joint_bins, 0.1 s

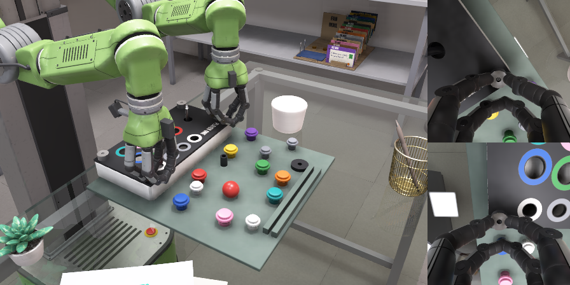R joints -7 -25 80 52 50 -134 -34, 468 -146 68, 0 0 -100, -2 100 0, 10, tips 19 -12 145, 18 14 146, -18 5 146, -18 0 141. L joints -13 -23 78 51 129 135 14, 469 112 67, 0 1 -100, 63 78 1, 10, tips 19 12 146, 18 -14 146, -18 4 141, -18 9 146. Torso joints 654. Base. Camera 912 -600 551, -47 69 -55, 84 55 -2

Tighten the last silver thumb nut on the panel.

129 123 134 124 125 132 158 0 128 128 128 128 128 128 128 128 128 128 128 128 127 124 132 126 132 124 97 0 128 128 128 128 128 128 128 128 128 128 128 128 128 128 128 128
